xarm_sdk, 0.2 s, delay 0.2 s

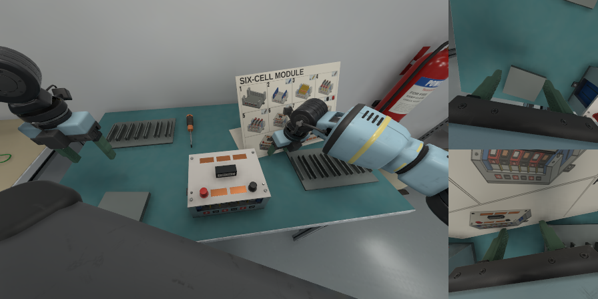R 604 -73 27, 20 13 -97, 56 -83 0, 60. L 319 427 162, -1 0 -100, 40 -92 0, 80. Base. Head 16 49. Camera 181 22 474, 63 18 -76, 28 -96 0
right.set_servo_cartesian([603.9, -73.4, 27.2, -180.0, -13.8, 34.4])
right.set_gripper_position(461)
left.set_servo_cartesian([319.4, 426.5, 161.6, -179.9, 0.4, 23.8])
left.set_gripper_position(617)
base.move(0.0, 0.0, 0.0)
head.move(16.4, 49.3)

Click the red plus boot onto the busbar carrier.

right.set_servo_cartesian([624.4, -57.7, 27.0, -179.9, -13.7, 29.8])
left.set_servo_cartesian([319.5, 426.5, 161.5, -179.9, 0.4, 23.8])
base.move(0.0, -0.1, 0.0)
